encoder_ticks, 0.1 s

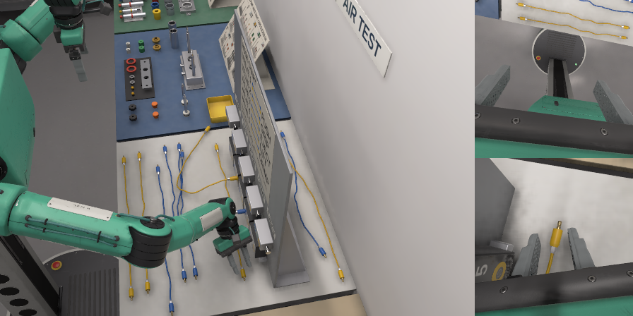R joints 75 20 -121 66 -121 73 -47, 690 -271 40, 21 -53 -82, -93 -37 0, 36. L joints 115 35 -66 125 130 -106 101, 328 114 603, 0 0 -100, 0 -100 0, 110. Torso joints 828. Base. Camera 540 -935 1355, 13 64 -76, 98 -19 0
2905,2272,675,2797,668,2878,1518,36,3354,2442,1294,3474,3527,841,3198,110,828,0,0,2048

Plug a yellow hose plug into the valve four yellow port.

2887,2261,673,2769,663,2863,1515,36,3354,2442,1295,3474,3528,841,3198,110,828,0,0,2048
